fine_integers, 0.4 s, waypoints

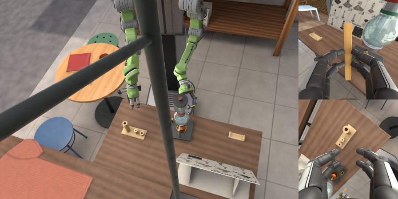R 555 -110 994, 21 -8 -97, -86 -49 -14, 40, tips 18 -28 147, 18 28 147, -18 28 146, -18 -28 146. L 460 233 864, 83 35 -44, 43 -90 9, 12, tips 19 13 146, 18 -15 146, -18 -14 146, -18 14 146. Base. Camera 1314 304 2273, -52 -21 -83, -18 97 -13
55501,-11028,99397,-26598,15639,-3447,4017,1831,-2796,14676,1842,2821,14693,-1842,2798,14638,-1842,-2809,14630,46045,23264,86368,-24651,-6336,-15643,1209,1851,1270,14636,1842,-1538,14602,-1842,-1435,14620,-1842,1373,14616,0,0,0

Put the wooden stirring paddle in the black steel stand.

56140,-12106,98387,-26558,15673,-3380,3983,1830,-2732,14666,1842,2828,14687,-1842,2748,14699,-1842,-2818,14625,45889,17801,86267,-23767,-3018,-18754,11,1849,-401,13848,1842,839,13507,-1842,1001,13482,-1842,-956,13479,14,-5,-3
